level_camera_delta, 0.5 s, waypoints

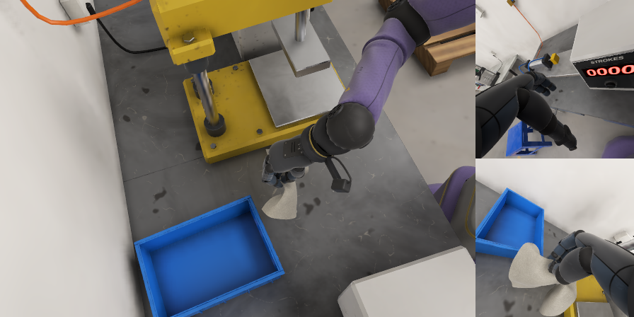R 15 690 305, -1 100 0, -99 -1 11, 0, tips 18 39 102, 26 50 106, 7 50 106. L 460 642 51, 3 100 7, 48 -8 88, 83, tips 17 11 104, 26 -92 107, 7 -92 107. Camera 868, -10 89 45, 99 11 0

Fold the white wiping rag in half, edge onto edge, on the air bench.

R508519494500467500500t504526483i500475484m500486493 L500500500500500499500
